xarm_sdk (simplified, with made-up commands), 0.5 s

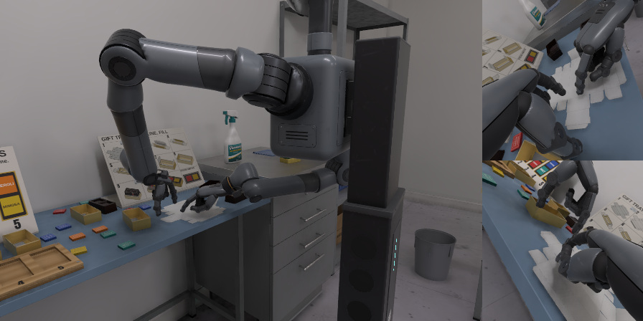R 449 42 807, 32 13 -94, 86 37 35, 0, tips 35 77 94, 30 110 121, 6 41 64, -13 37 60. L 518 139 859, 4 -10 -99, -31 94 -10, 52, tips 17 -2 123, 28 -96 126, 6 -44 75, -13 -40 66. Base. Camera -266 852 1229, 54 -81 -21, -83 -55 -2
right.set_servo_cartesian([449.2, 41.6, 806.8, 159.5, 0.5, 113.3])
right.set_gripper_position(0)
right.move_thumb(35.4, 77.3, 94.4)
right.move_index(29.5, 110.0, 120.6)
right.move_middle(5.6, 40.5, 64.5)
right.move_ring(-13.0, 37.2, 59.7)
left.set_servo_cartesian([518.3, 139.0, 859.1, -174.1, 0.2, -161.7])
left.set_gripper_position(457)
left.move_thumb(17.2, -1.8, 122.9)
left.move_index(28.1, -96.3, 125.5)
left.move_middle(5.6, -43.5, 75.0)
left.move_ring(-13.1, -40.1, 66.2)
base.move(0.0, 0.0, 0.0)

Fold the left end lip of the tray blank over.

right.set_servo_cartesian([449.3, 41.6, 806.7, 159.5, 0.5, 113.3])
right.move_thumb(35.0, 77.6, 94.5)
right.move_index(29.1, 110.0, 121.0)
right.move_middle(5.6, 40.5, 64.4)
right.move_ring(-13.0, 37.0, 59.5)
left.set_servo_cartesian([518.7, 140.9, 836.2, -174.2, 0.2, -161.8])
left.set_gripper_position(191)
left.move_thumb(17.4, -22.6, 108.0)
left.move_index(26.1, -73.6, 109.3)
left.move_middle(5.6, -43.3, 74.5)
left.move_ring(-13.0, -39.8, 66.1)
